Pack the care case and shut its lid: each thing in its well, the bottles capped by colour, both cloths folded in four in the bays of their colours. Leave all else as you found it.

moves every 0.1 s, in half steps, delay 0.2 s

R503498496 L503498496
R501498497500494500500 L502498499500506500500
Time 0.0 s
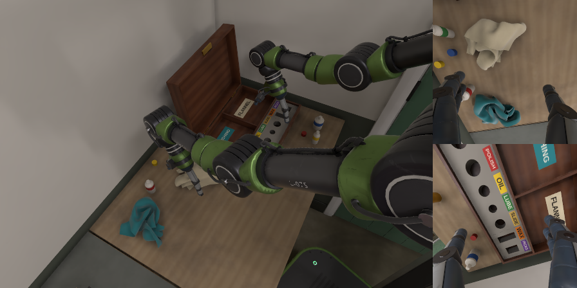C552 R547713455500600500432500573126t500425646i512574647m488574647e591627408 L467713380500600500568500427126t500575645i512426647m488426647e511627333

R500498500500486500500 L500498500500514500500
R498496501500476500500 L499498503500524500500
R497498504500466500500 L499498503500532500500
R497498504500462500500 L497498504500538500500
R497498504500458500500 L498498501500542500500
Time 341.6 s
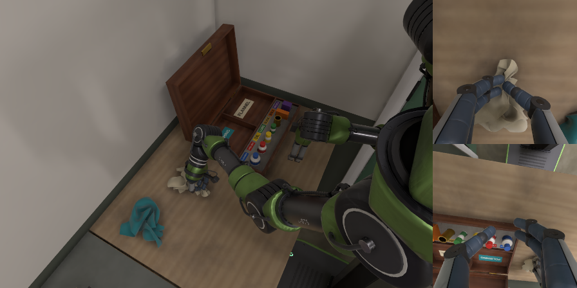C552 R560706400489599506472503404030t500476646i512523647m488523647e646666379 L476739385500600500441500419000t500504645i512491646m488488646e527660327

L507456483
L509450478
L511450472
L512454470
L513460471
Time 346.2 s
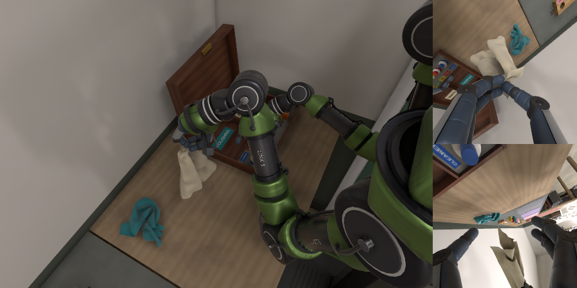C552 R521699400449556435564475428090t500446645i512552647m488553646e623671363 L477646364467593518407472476000t500503645i512491646m488490645e536668312

hold
hold
hold
hold
hold
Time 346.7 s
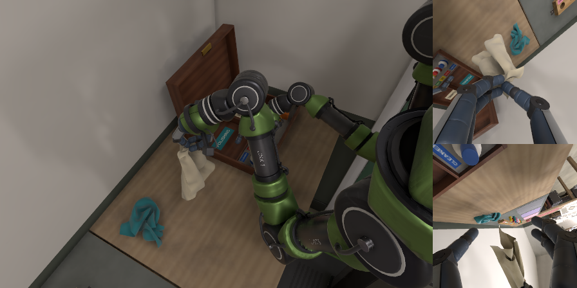C552 R521699400448556435564475428090t500446645i512552647m488553646e623671363 L477646364467593518407472476000t500503645i512491646m488490645e536668312

hold
hold
hold
hold
hold
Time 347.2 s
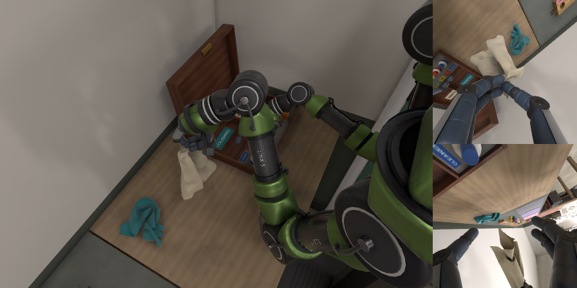C552 R522699400449556435564475428090t500446645i512552647m488553646e623671363 L477646364467593518407472476000t500503645i512491646m488490645e536668312

hold
hold
hold
hold
hold
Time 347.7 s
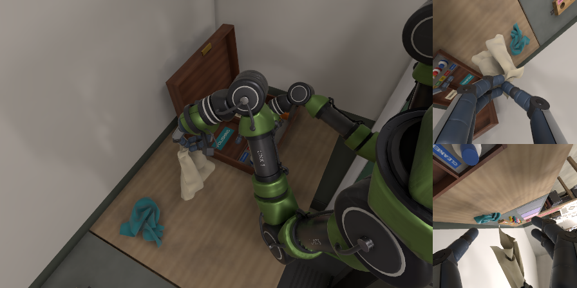C552 R521699400449556435564475428090t500446645i512552647m488553646e623671363 L477646364467593518407472476000t500503645i512491646m488490645e536668312

hold
hold
hold
hold
hold
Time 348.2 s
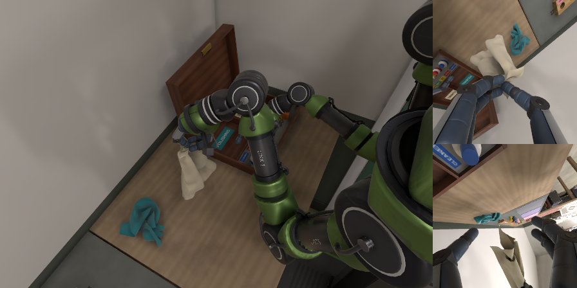C552 R521699400449556435564475428090t500446645i512552647m488553646e623671363 L477646364467593518407472476000t500503645i512491646m488490645e536668312

hold
hold
hold
hold
hold
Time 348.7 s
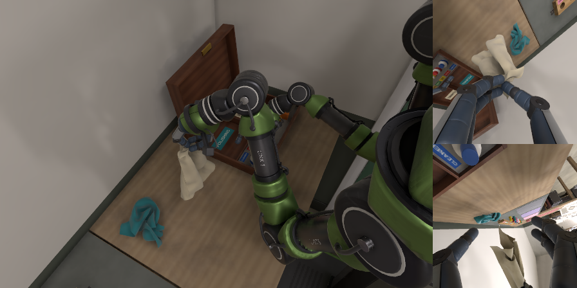C552 R521699400449556435564475428090t500446645i512552647m488553646e623671363 L477646364467593518407472476000t500503645i512491646m488490645e536668312

hold
hold
hold
hold
hold
